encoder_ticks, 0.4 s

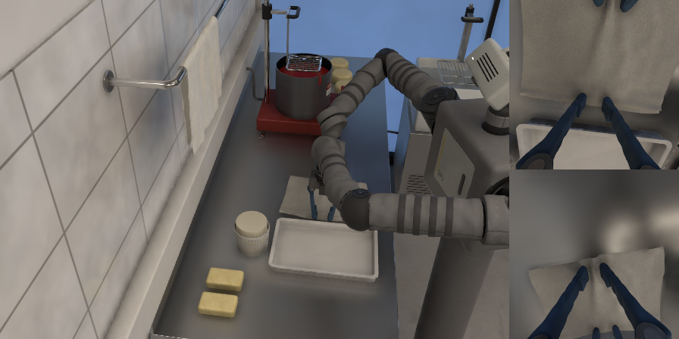R joints 58 87 -77 133 -132 92 128, 326 -388 16, 0 0 -100, -95 31 0, 24. L joints 84 -17 -100 78 -124 97 -41, 378 -221 17, 0 0 -100, -95 30 0, 33. Camera 731 1034 1168, -9 -80 -60, -99 12 -2
2703,3040,1176,3562,547,3097,3504,24,2998,1860,909,2938,639,3149,1578,33

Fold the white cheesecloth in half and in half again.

2697,3036,1171,3558,541,3087,3510,7,2992,1857,902,2930,637,3146,1576,13
